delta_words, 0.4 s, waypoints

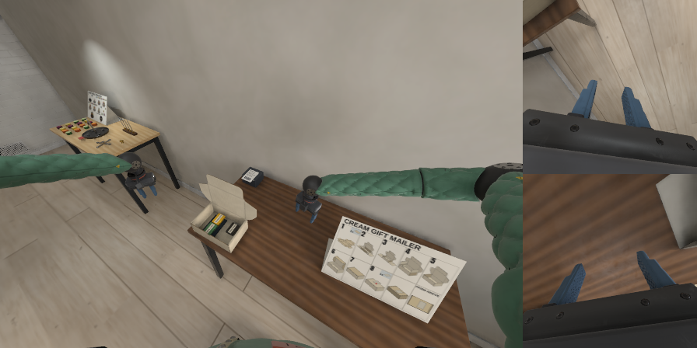R 219 734 515, 0 100 0, 67 0 -74, 80. L -571 676 597, 0 100 0, -94 0 -34, 39. Base. Head 0 41. Camera 908, 0 67 75, 100 0 0

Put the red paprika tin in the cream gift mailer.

R right 140 up 8 away 50 cw 10 L right 1 up 1 tipaway 0 B500500500
